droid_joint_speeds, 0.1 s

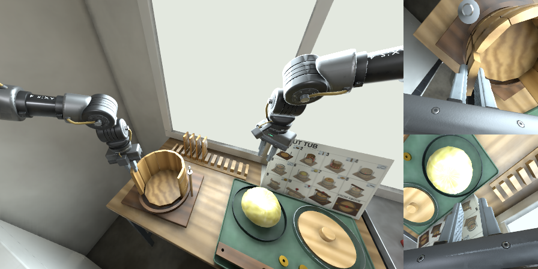R joints 130 22 -126 109 -60 29 -143, 500 -193 315, -1 -1 -100, 70 71 -1, 25. L joints 119 44 -129 117 -66 10 -4, 468 336 208, 0 0 -100, 31 -95 0, 12. Torso joints 754. Base. Camera 136 8 683, 78 7 -62, 9 -100 0

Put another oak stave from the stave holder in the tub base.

[-0.01, 0.00, 0.00, 0.02, 0.01, -0.02, 0.01, 0.77, -0.15, 0.04, 0.12, -0.06, -0.07, -0.08, -0.06, 1.00, 0.007, 0.000, 0.000, 0.00]
